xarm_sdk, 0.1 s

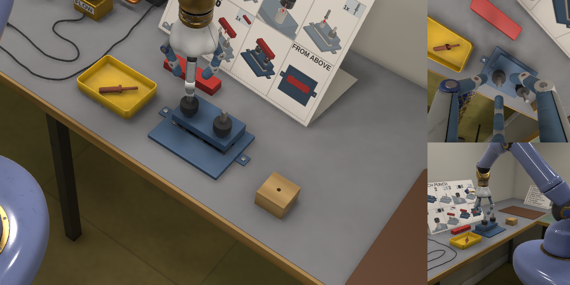R 552 -85 127, 0 -1 -100, 6 -100 1, 46, tips 0 -31 146, 27 15 146, -27 16 146. Base. Camera -217 -631 1104, 53 33 -78, 60 -79 8
arm.set_servo_cartesian([552.3, -85.2, 126.9, 179.7, 0.2, 3.6])
arm.set_gripper_position(276)
arm.move_thumb(0.0, -31.1, 145.5)
arm.move_index(27.0, 14.8, 146.0)
arm.move_middle(-26.9, 16.1, 146.1)
base.move(0.0, 0.0, 0.0)

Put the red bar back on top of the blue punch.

arm.set_servo_cartesian([578.2, -68.7, 125.7, 179.7, 0.2, 29.1])
arm.set_gripper_position(340)
arm.move_thumb(0.0, -38.1, 146.5)
arm.move_index(33.0, 18.8, 147.0)
arm.move_middle(-32.9, 19.1, 147.1)
base.move(-0.1, 0.0, 0.0)
